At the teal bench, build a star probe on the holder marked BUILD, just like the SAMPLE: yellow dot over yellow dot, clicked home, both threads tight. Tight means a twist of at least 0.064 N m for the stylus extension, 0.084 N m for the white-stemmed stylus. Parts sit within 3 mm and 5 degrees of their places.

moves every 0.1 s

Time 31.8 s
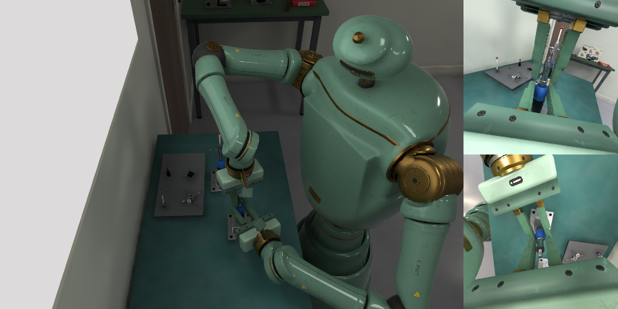C544 R504692400499600501408500460021e483621468 L502699402452511587588500548024e595703329

R500500500500495500500
R501500500500475500500
R501499500500453500500
R500499500500442500500
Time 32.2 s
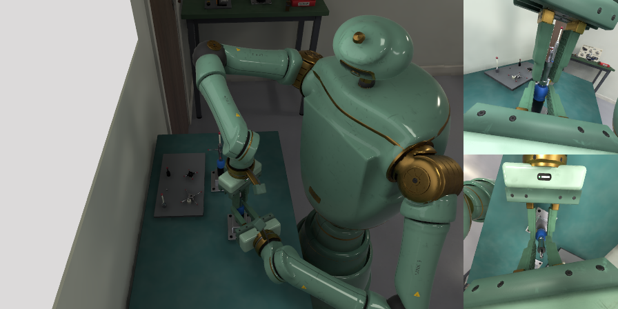C544 R504692400499600501437500422021e484620468 L502699402452511587588500548024e595703329

R500500500500440500500
R501500500500440500500
R501500500500440500500
R500500500500440500500
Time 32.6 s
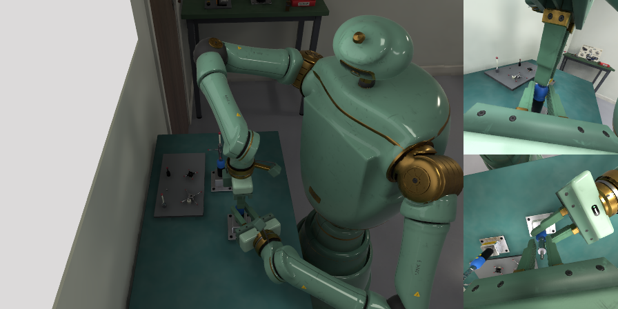C544 R504692401499600500521500402021e484618467 L502699402452511587588500548024e595703329

R500499500500440500500
R499499500500440500500
R499500500500440500500
R500500500500440500500
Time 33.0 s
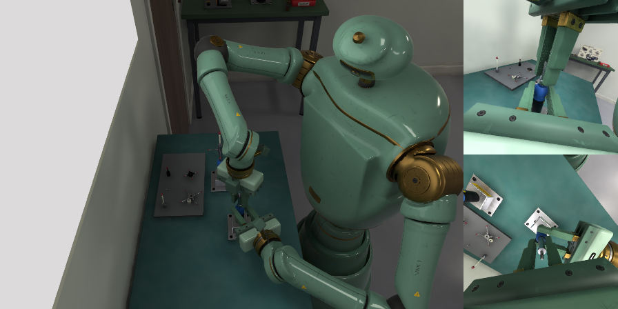C544 R503692401499600499590500456021e485616467 L502699402452511587588500548024e595703329

R500499500500440500500
R500499500500440500500
R500499500500441500500
R500500500500441500500
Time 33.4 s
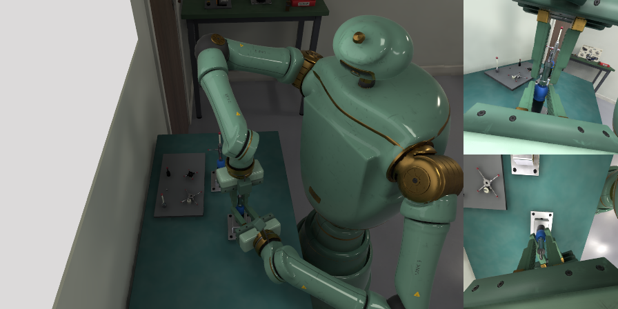C544 R503692401500600499591500542021e485615467 L502699402452511587588500548024e595703329

R501500500500440500500
R501499500500440500500
R500499500500440500500
R500499500500440500500
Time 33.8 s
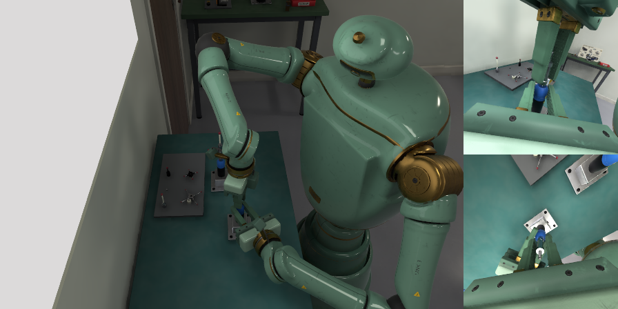C544 R503692400501600499523501597021e486614467 L502699402452511587588500548024e595703329

R500499499501440500500
R501500499501440500500
R501500500500441500500
R500500500500443500500
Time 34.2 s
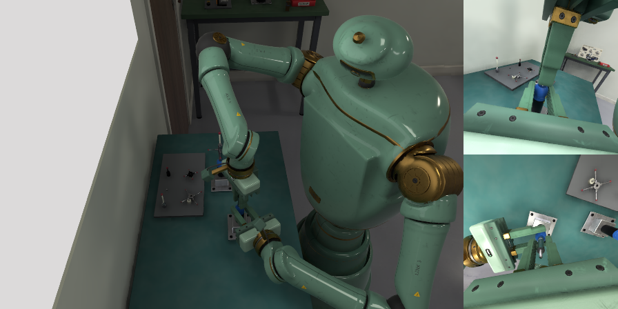C544 R503692400501600501439500579021e486613466 L502699402452511587588500548024e595703329

R500500500500449500489
R500500500500469500500
R500500500500489500500
hold
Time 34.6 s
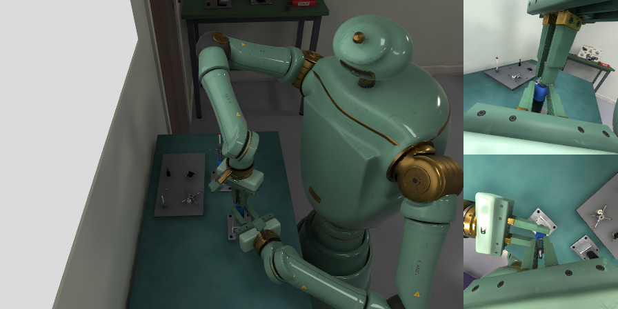C544 R504692400501600501414500551012e486613466 L502699402452511587588500548024e595703329

R500500500500504500500
R500500500500525500500
R500500500500548500500
R500500500500558500500e500500500
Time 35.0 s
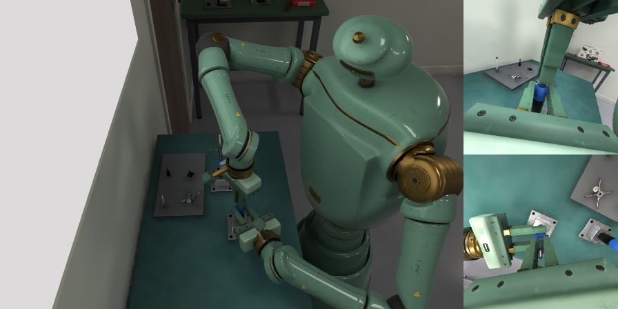C544 R503692400501600500447500585012e486613466 L502699402452511587588500548024e595703329

R500500500500560500500
R500500500500560500500
R500500500500560500500
R500500500500560500500
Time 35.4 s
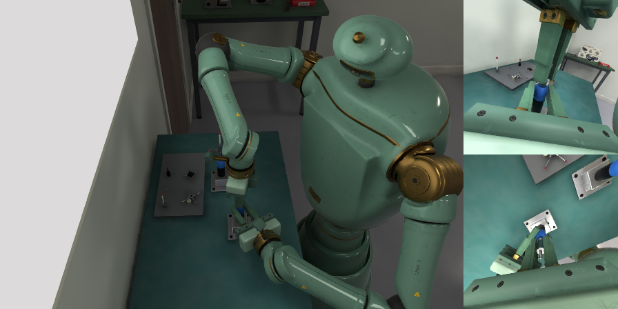C544 R503692400501600500533500595012e486614466 L502699402452511587588500548024e595703329

R500500500500560500500
R500500500500560500500e500500500
R500500500499560500500
R500500500500560500500
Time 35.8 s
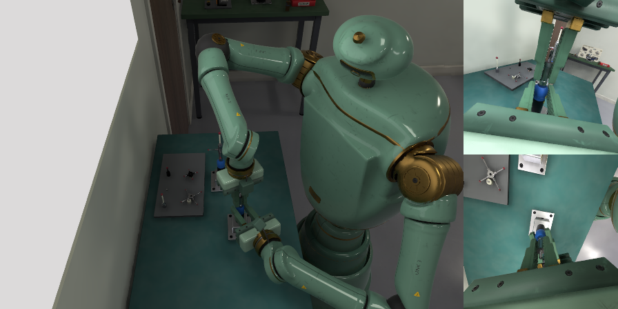C544 R503692400501600499590500544012e486614467 L502699402452511587588500548024e595703329

R500500500500560500500
R500500500500560500500
R500500500500560500500
R500500500500560500500
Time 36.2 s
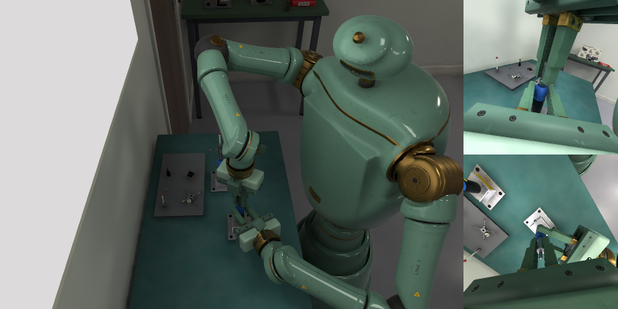C544 R503692400499600499585500447012e485616467 L502699402452511587588500548024e595703329

R500500500500560500500
R500500501500560500500
R500500501500560500500
R500500500500560500500
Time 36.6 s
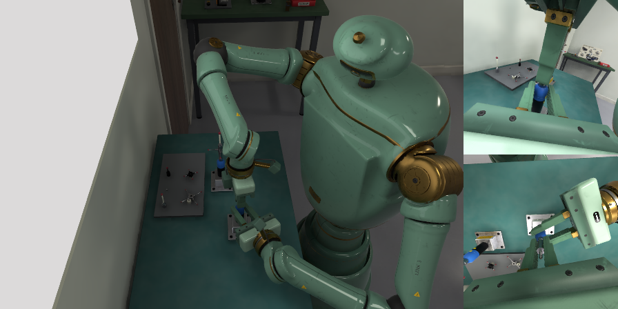C544 R504692400499600500511500401012e484618467 L502699402452511587588500548024e595703329

R500500500500560500500e500501499
R500500500500559500500
R500500500500559500500
R500501500500557500500
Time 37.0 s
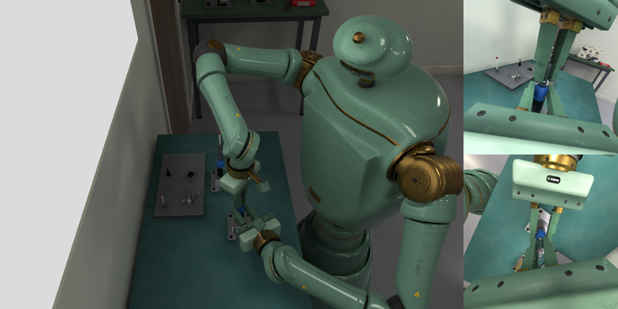C544 R504692400499600501430500428012e484619467 L502699402452511587588500548024e595703329

R500501501500551499500
R501501501500531499500
R500501501500511500500
hold
